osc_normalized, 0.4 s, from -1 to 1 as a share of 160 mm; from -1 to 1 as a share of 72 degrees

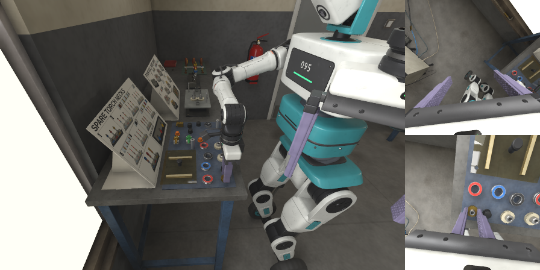R 383 79 23, 0 0 -100, -7 -100 0, 27. L 306 378 323, 0 0 -100, 76 -65 0, 128. Base. Camera 532 523 542, -11 -80 -59, -99 13 1

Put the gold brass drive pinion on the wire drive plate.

[0.002, 0.002, -0.001, 0.000, 0.000, 0.000, 0.67, 0.000, 0.000, 0.000, 0.000, 0.000, 0.000, -1.00, 0.000, 0.000, 0.000]
